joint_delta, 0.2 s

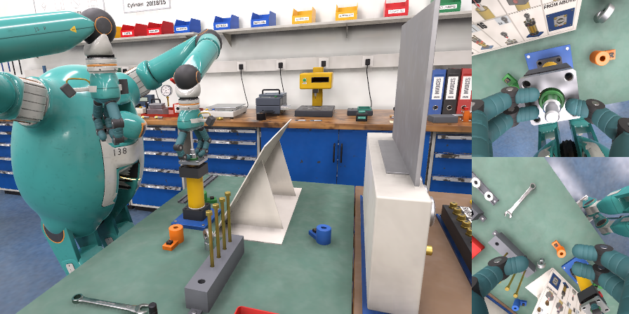R joints 89 89 -54 127 115 -99 -81, 322 -274 306, 0 0 -100, -81 59 0, 48, tips 0 -33 130, 12 32 131, -12 32 131. L joints 119 39 -98 108 -69 67 -19, 370 3 196, 0 0 -100, -25 -97 0, 28, tips 0 25 130, 12 -20 131, -12 -20 131. Torso joints 484. Base. Camera 816 -850 457, -33 91 -26, 94 33 -4

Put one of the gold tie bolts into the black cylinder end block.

R500500500500500500500499t500500500i500500500m500500500 L500500500500500500500513t500505500i500491500m500491500 B500500500
